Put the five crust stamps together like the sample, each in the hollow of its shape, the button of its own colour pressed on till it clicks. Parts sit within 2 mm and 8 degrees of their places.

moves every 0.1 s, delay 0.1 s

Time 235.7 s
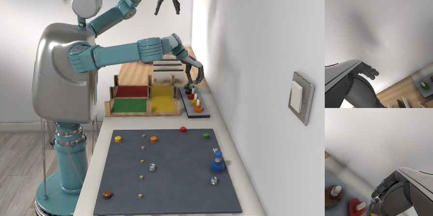C524 R541640631501600500600499493010t514532624i521556626m504557625e490584565 L507565688500600499403500475096t515512623i521394624m504394625e450564725

R500510502
R499508500
R499506500
hold
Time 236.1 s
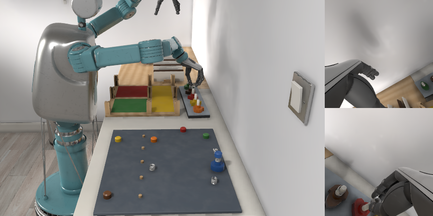C524 R541643632502600500600498493010t514532624i521556626m504557625e490586565 L508565688500600499403500475096t515512623i521394624m504394625e450564725

R501501500
hold
R500500500
hold
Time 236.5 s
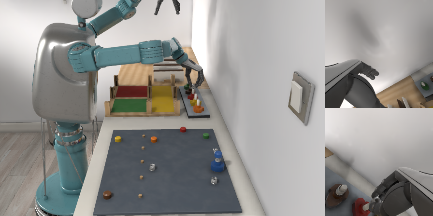C524 R541644632502600501600498493010t514532624i521556626m504557625e490586565 L508565688500600499403500475096t515512623i521394624m504394625e450564725

hold
R499500500
R498501500
R498501501
R498502501
R499502501
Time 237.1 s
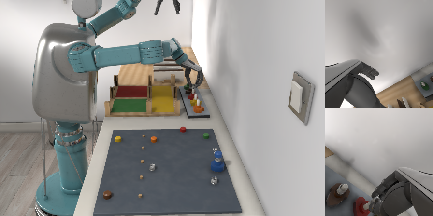C524 R540644632502600501600498493010t514532624i521556626m504557625e490586566 L508565688500600499403500475096t515512623i521394624m504394625e450564725

R500503500
R500503500
hold
R500502500
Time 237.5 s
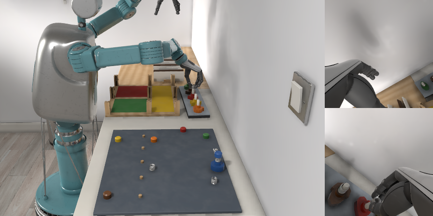C524 R540645632502600500600498493010t514532624i521556626m504557625e490586566 L508565688500600499403500475096t515512623i521394624m504394625e450564725

R500503499e500498501
R500504499500500499500
R500504500
hold
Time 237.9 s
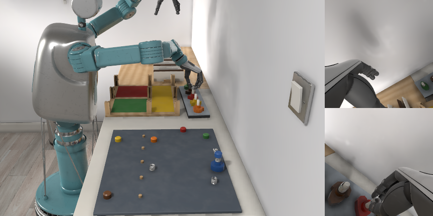C524 R540647632503600500600497493010t514532624i521556626m504557625e490586566 L508565688500600499403500475096t515512623i521394624m504394625e450564725

hold
R500500500
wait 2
R500503500499500501500
R501506500
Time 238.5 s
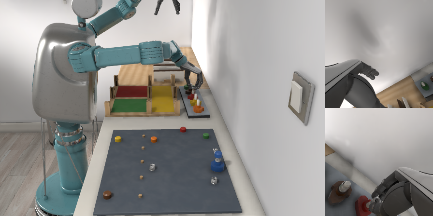C524 R540647632503600500600497493010t514532624i521556626m504557625e490587566 L508565688500600499403500475096t515512623i521394624m504394625e450564725

R500507501499500501500
R500507501
R500506500
R501506500
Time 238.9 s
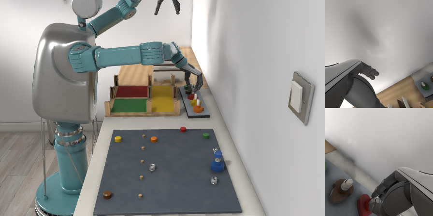C524 R540650632501600499600499493010t514532624i521556626m504557625e491588567 L508565688500600499403500475096t515512623i521394624m504394625e450564725

R500505500
R500504500
R500503500
R500502500
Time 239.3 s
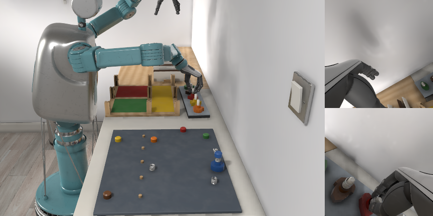C524 R540652632501600499600499493010t514532624i521556626m504557625e491589567 L508565688500600499403500475096t515512623i521394624m504394625e450564725

hold
Rt503510497i500494498
hold
hold
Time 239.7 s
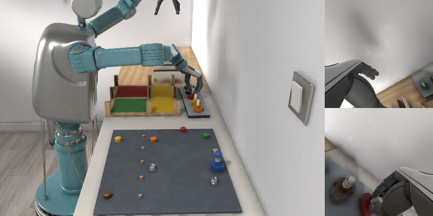C524 R540652632501600499600498493010t515532624i522556626m504557625e491589567 L508565688500600499403500475096t515512623i521394624m504394625e450564725

Rt501505499i499497499m500499500
Rt499500500i499500500m500500501
Rt499499500i499501500m500501500
Rt499498500i500501500m500502500
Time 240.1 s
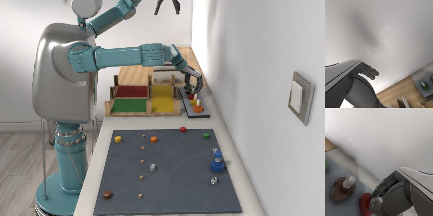C524 R540652632501600499600499493012t515531624i521557626m504558626e491589567 L508565688500600499403500475096t515512623i521394624m504394625e450564725

Rt500498500i500502500m500503499
Rt500497500i500503500m500503500
Rt500493500i500512499m500509500
Rt501490500i500514499m500512500
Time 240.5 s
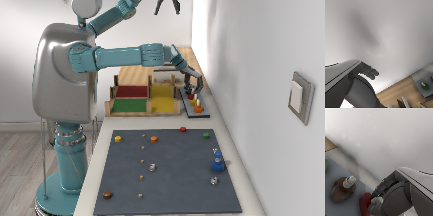C524 R540652632501600499600499493017t514528625i521560626m504561625e491589567 L508565688500600499403500475096t515512623i521394624m504394625e450564725

Rt501493500
Rt501497500
hold
hold
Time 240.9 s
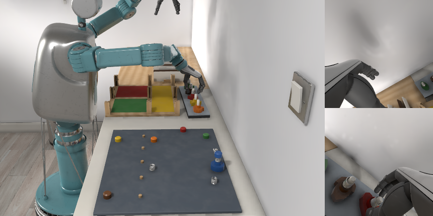C524 R540652632501600499600499493037t515521625i521573625m504573625e491589567 L508565688500600499403500475096t515512623i521394624m504394625e450564725

R500499500
R500497500
R500492500
R500487500
R500483500
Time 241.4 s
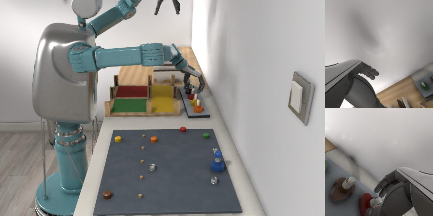C524 R540650632501600499600499493037t515521625i521573625m504573625e491588567 L508565688500600499403500475096t515512623i521394624m504394625e450564725

R500482500
R500485500
R500490500e499492500
R500494500
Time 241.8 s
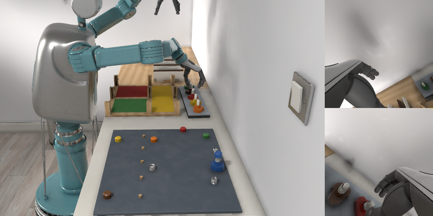C524 R540644632501600499600499493037t515521625i521573625m504573625e490585566 L508565688500600499403500475096t515512623i521394624m504394625e450565725

R500497500
hold
hold
hold
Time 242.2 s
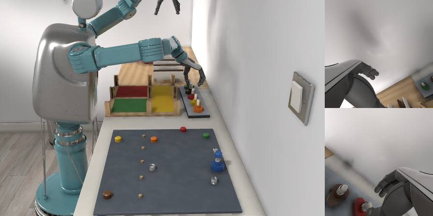C524 R540642632501600499600499493037t515521625i521573625m504573625e490584566 L508565688500600499403500475096t515512623i521394624m504394625e450565725

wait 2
R498499497
R497496493
R497493488
R495492483
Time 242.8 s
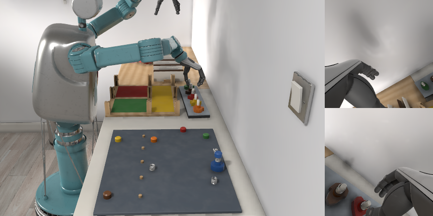C524 R539641630501600499600498493037t515521625i521573625m504573625e489583563 L508565688500600499403500475096t515512623i521394624m504394625e451565725

R493492475
R490491467500501500500
R488494459e483497461
R486497453500501500500
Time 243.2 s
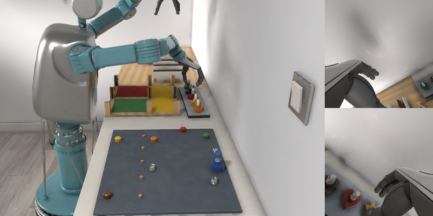C524 R536638619502600499600498492037t515521625i521573625m504573625e484582550 L508565688500600499403500475096t515512623i521394624m504394625e451565725

R484499448
R483500446500501500500
R482502446e465510456
R482502448500501501500
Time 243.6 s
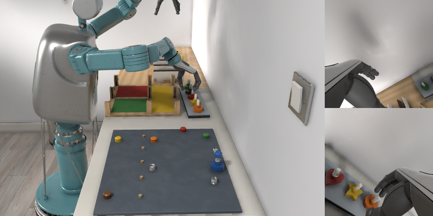C524 R529638597502600500600498491037t515521625i521573625m504573625e471586531 L508565688500600499403500475096t515512623i521394624m504394625e451565725

R483500449
R484499449500501501500
R484498446
R483499444500501500500
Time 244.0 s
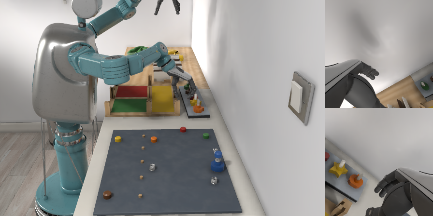C524 R522638576502600500600498490037t515521625i521573625m504573625e453593516 L508565688500600499403500475096t515512623i521394624m504394625e450565725

R484501444500502500500
R484502446
R484502447e454523489
R484502447499501500500
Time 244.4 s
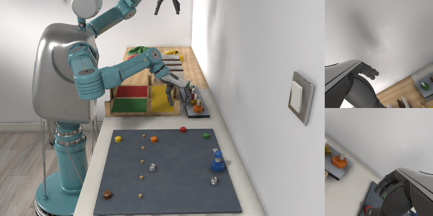C524 R515638553502600501599498489037t515521625i521573625m504573625e432602508 L508565688500600499403500475096t515512623i521394624m504394625e450565725

R485501447e460521497
R485501447500501500500
R484501448
R484503449500501501500e473514503
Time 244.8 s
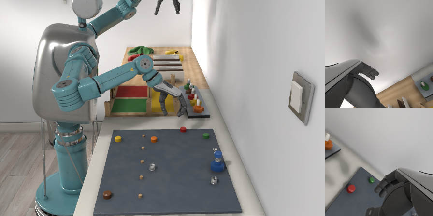C524 R509638531503600501599498488037t515521625i521573625m504573625e416610507 L507565688501600499403500475096t515512623i521394624m504394625e450565725

R484501451500501500500
R484501453500501500500
R484500455499501500500
R486500458499501500500e489507503
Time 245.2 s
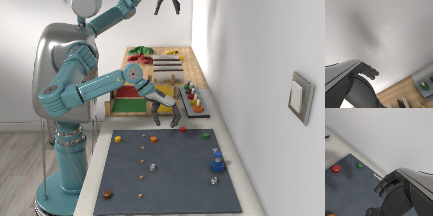C524 R502639510502600501599498487037t515521625i521573625m504573625e407614509 L507565688501600499403500475096t515512623i521394624m504394625e450564725

R486499460
R487499463500501500500
R490503467
R493509471500501500500
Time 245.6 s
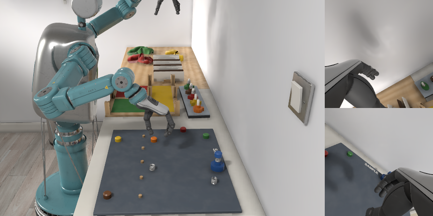C524 R496639494503600501599498485037t515521625i521573625m504573625e404615510 L508565688500600499403500475096t515512623i521394624m504394625e450564725

R494514474e498504501
R493517478
R494517481
R495516485
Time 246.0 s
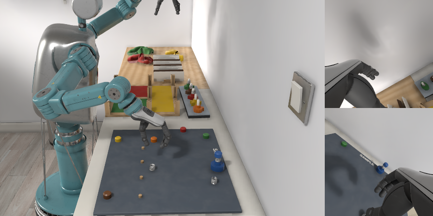C524 R494645484502600501599498485037t515521625i521573625m504573625e404617510 L508565688500600499403500475096t515512623i521394624m504394625e451565725

R497515489
R498514493
R499513496
R499513499e499506502
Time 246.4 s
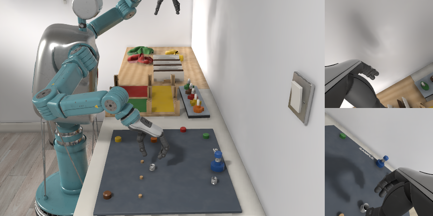C524 R492651480502600501599498485037t515521625i521573625m504573625e403618510 L508565688500600499403500475096t515512623i521394624m504394625e451565725

R500511500
R500509501
R500506501
R500504500
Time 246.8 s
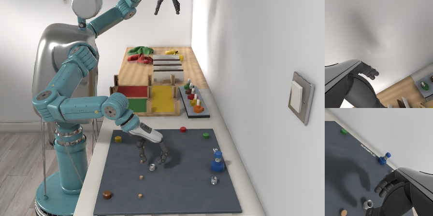C524 R492655480502600501599498485037t515521625i521573625m504573625e403619511 L508565688500600499403500475096t515512623i521394624m504394625e450565725

hold
hold
hold
R500501500
R500503500
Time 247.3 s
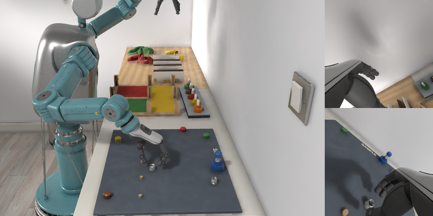C524 R492656480503600501599498485037t515521625i521573625m504573625e403619511 L508565688500600499403500475096t515512623i521394624m504394625e450565725

R499506501
R499509501
R499510501
R500510501
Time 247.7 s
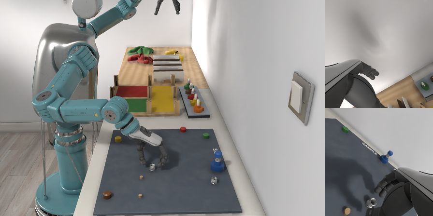C524 R492659480502600501599498485037t515521625i521573625m504573625e402620511 L508565688500600499403500475096t515512623i521394624m504394625e450565725

R500508501
R500505500
R500502500
hold
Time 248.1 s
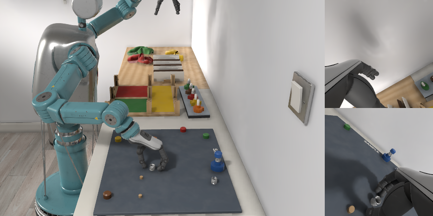C524 R492661480503600501599498485037t515521625i521573625m504573625e402621512 L508565688500600499403500475096t515512623i521394624m504394625e450565725

Rt500501500
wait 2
Rt500506500i500495500m500495500
hold
Rm500495500
Rt500505500i500495500m500495500
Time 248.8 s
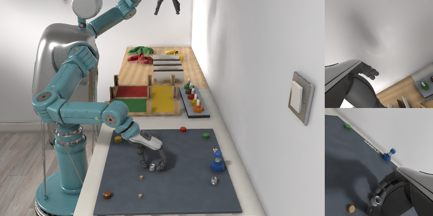C524 R492661480502600501599498485028t515525625i521568625m504568625e402621512 L508565688500600499403500475096t515512623i521394624m504394625e450565725

Rt500505500i500495500m500495500
Rt500505500m500495500
Rt500505500i500495500m500495500
Rt500506500i500495500m500495500
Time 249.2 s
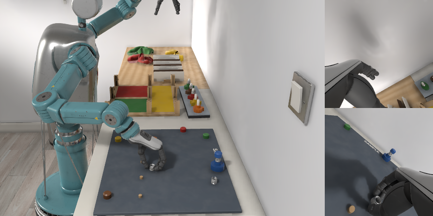C524 R492661480502600501599498485018t515530625i521563625m504562625e402621512 L508565688500600499403500475096t515512623i521394624m504394625e450565725

Rt500506500i500495500m500495500
Rt500506500i500495500m500495500
Rt500503499i500498500m500499500
Rt500507498i499498499m500498499
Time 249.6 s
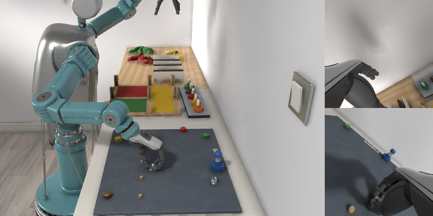C524 R492661480502600501599498485012t515532626i522559626m504559626e402621512 L507565688500600499403500475096t515512623i521394624m504394625e450565725

Rt501511496i499496498m500497498
Rt501513496i499494498m500496498
Ri500494498
Rt500507498i500496499
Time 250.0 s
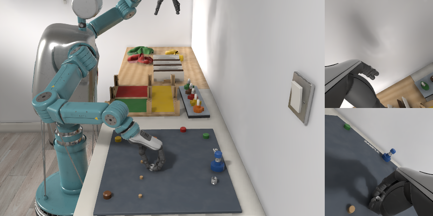C524 R492661480502600501599498485010t516534624i521558625m504560626e402621512 L508565688500600499403500475096t515512623i521394624m504394625e450565725

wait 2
R500500499t499506498
R500498499i500497499
R500496499
R500491500
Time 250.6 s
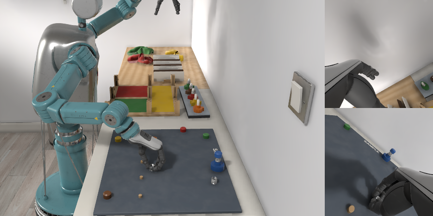C524 R492661480502600501599498485010t515534624i521558625m504560626e402620511 L508565688500600499403500475096t515512623i521394624m504394625e450565725

R500485500i499498499e502499499
R501479502
R503474504
R506469511
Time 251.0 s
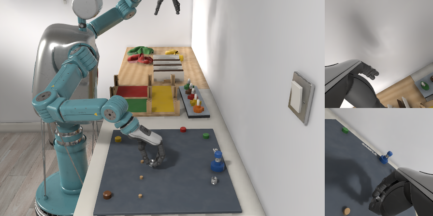C524 R492654480503600501599498485011t515534624i521558625m504560626e402619511 L508565688500600499403500475096t515512623i521394624m504394625e451565725

R509465518
R513469528e509493497
R516478538500499500500
R517487545500498500500
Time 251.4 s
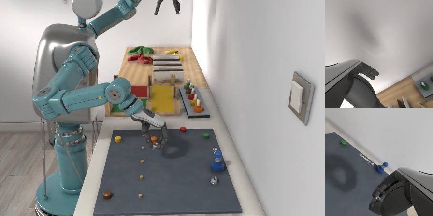C524 R497641489503600501599497485011t515534624i521559625m504560626e405615509 L508565688500600499403500475096t515512623i521394624m504394625e450564725

R519494550500498501500i500497499
R520497552500498500500t500508498i500496499e515495497
R519499551500497500500
R517500550m501495498
